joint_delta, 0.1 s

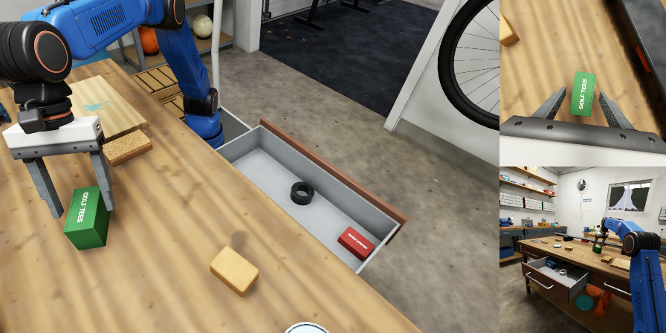R joints 51 25 61 8 76 -22, 832 -709 229, 30 -16 -94, -50 -87 -1, 82. Camera 1265 -701 691, -49 48 -73, 67 74 4

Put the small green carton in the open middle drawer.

R499501509500488500500
